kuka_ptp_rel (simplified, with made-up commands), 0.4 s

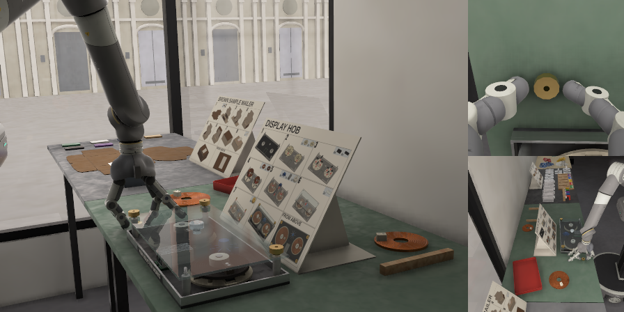R joints -45 51 0 106 -7 27 32, 428 367 876, 0 0 -100, 100 9 0, 36, tips 0 -31 176, 30 115 165, 0 28 178, -30 114 166. Torso joints 896. Base. Camera 301 -994 1292, 28 94 -19, 96 -29 -4

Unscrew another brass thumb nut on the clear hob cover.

PTP_REL {A1 -0.01, A2 -2.92, A3 -0.21, A4 1.09, A5 -0.23, A6 2.13, A7 -0.22}
GRIP(36.2)
SET_index({index_x 0.0, index_y 1.2, index_z -0.5})
SET_ring({ring_x 0.0, ring_y 5.4, ring_z -4.8})
